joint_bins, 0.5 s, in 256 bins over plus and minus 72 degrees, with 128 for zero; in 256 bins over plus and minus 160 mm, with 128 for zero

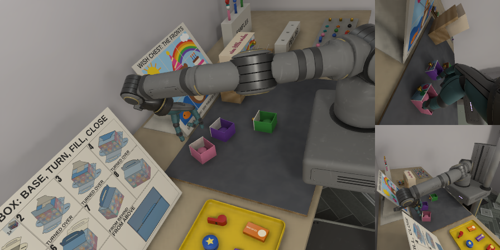R joints -38 80 -62 49 37 107 110, 495 76 81, -26 16 -95, -53 -85 0, 41, tips 12 4 105, 14 76 106, 5 37 74. Torso joints 573. Base. Camera 118 723 677, 41 -68 -61, -91 -37 -19

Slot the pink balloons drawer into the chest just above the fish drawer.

128 128 128 128 128 128 128 255 129 122 127 130 133 127 128 161 139 128 128 128 128
